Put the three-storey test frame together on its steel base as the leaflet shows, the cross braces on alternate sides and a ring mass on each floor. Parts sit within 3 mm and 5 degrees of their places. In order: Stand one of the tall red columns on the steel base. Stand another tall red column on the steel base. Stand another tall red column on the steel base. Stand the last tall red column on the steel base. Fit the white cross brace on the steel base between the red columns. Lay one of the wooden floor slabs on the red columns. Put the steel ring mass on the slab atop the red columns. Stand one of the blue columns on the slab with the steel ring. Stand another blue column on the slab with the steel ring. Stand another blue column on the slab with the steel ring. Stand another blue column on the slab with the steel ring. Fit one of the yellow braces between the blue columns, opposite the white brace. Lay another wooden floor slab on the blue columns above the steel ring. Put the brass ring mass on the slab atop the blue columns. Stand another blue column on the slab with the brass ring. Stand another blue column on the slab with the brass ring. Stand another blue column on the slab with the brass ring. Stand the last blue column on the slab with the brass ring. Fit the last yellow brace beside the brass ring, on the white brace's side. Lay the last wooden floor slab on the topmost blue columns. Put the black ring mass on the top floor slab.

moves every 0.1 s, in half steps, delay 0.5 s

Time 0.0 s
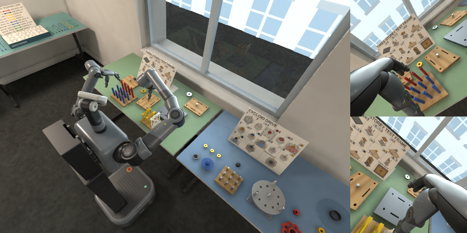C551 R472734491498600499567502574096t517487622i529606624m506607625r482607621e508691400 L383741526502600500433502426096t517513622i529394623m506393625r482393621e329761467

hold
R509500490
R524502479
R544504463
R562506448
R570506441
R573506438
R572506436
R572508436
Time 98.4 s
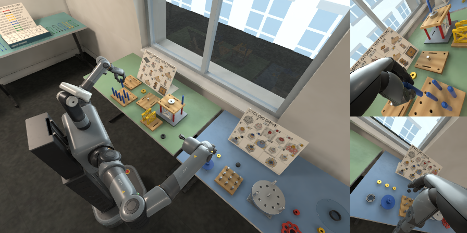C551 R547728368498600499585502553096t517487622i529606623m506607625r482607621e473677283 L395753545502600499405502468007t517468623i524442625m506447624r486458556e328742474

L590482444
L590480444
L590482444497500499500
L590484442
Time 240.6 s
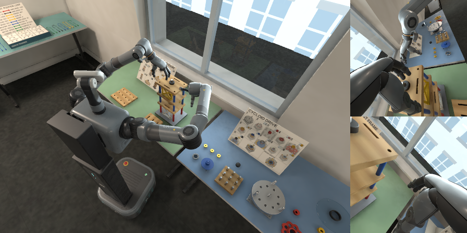C551 R544728472499600499545502589096t517487622i529606623m506607625r482607621e525676361 L479694489502600499402502518070t517497624i527410625m506410625r487459566e384696507

hold
L502500499
hold
hold
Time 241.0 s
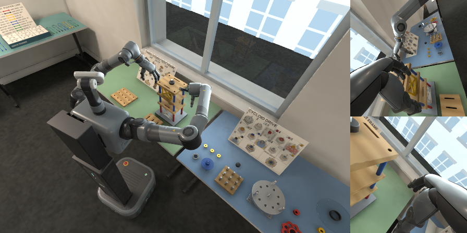C551 R544728472499600499545502589096t517487622i529606623m506607625r482607621e525677361 L463694481502600499402502518070t517497624i527410625m506410625r487459566e373701509

hold
hold
hold
hold
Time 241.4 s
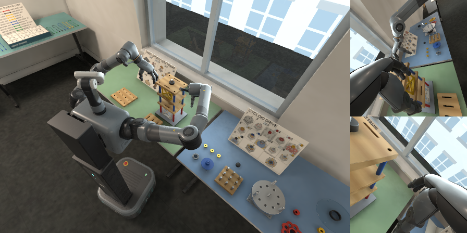C551 R544728472499600499545502589096t517487622i529606623m506607625r482607621e525677361 L461694481501600498402501518070t517497624i527410625m506410625r487459566e372701509

hold
hold
hold
hold
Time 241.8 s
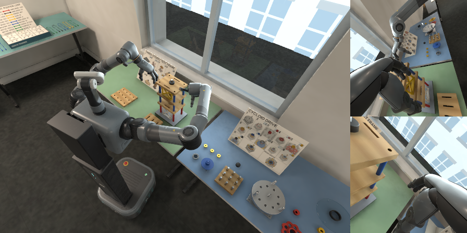C551 R544728472499600499545502589096t517487622i529606623m506607625r482607621e525677361 L461694481501600498402501518070t517497624i527410625m506410625r487459566e372701509

hold
hold
hold
hold
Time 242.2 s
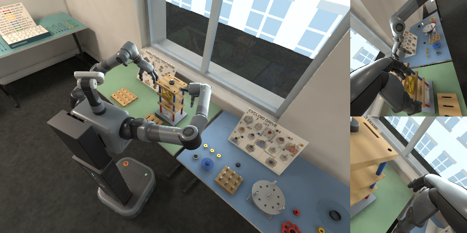C551 R544728472499600499545502589096t517487622i529606623m506607625r482607621e525677361 L461694481501600498402501518070t517497624i527410625m506410625r487459566e372701509

done
